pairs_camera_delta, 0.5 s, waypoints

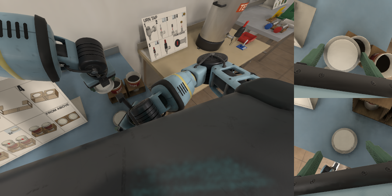R -105 93 465, -49 23 84, 46 -76 47, 110. L -208 -68 465, -27 21 94, 76 -55 34, 90. Base. Head -19 59. Camera 524, 0 -52 -86

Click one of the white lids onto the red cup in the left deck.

R: position x=+0 y=+0 z=+0 | L: position x=+22 y=-25 z=+47 grip=-7 | base forward=+0 left=+0 turn_left=+0.0 | head pan=+0.1 tilt=+0.0
